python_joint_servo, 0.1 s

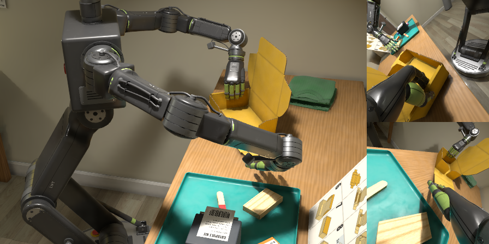R joints 88 58 -117 63 -36 67 76, 479 -382 865, 0 0 -100, 3 100 0, 29, tips 56 104 74, 27 141 100, 4 153 102, -17 143 101, -40 123 85. L joints 76 34 -86 70 113 -76 -81, 509 149 897, 3 8 -100, 37 93 9, 3, tips 17 -35 124, 20 -57 123, 4 -49 125, -13 -51 122, -28 -53 109. Torso joints 447. Base. Camera 67 -1422 1732, 14 85 -50, 98 -17 -2
right.servo_j([1.528, 1.010, -2.042, 1.100, -0.633, 1.163, 1.334])
right.gripper.move(0.029)
right.move_thumb(0.056, 0.104, 0.074)
right.move_index(0.027, 0.141, 0.100)
right.move_middle(0.004, 0.153, 0.102)
right.move_ring(-0.017, 0.143, 0.101)
right.move_little(-0.040, 0.123, 0.085)
left.servo_j([1.334, 0.598, -1.500, 1.226, 1.964, -1.327, -1.420])
left.gripper.move(0.003)
left.move_thumb(0.017, -0.035, 0.124)
left.move_index(0.020, -0.057, 0.123)
left.move_middle(0.004, -0.049, 0.125)
left.move_ring(-0.013, -0.051, 0.122)
left.move_little(-0.028, -0.053, 0.109)
torso.move(0.447)
base.move(0.000, 0.000, 0.000)

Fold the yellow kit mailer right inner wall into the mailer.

right.servo_j([1.524, 1.005, -2.040, 1.089, -0.630, 1.168, 1.330])
right.gripper.move(0.028)
right.move_thumb(0.055, 0.104, 0.074)
right.move_index(0.026, 0.144, 0.096)
right.move_middle(0.004, 0.154, 0.102)
right.move_ring(-0.017, 0.145, 0.097)
left.servo_j([1.333, 0.595, -1.501, 1.226, 1.961, -1.326, -1.421])
left.gripper.move(0.000)
left.move_thumb(0.008, -0.060, 0.113)
left.move_index(0.020, -0.047, 0.119)
left.move_middle(0.005, -0.033, 0.115)
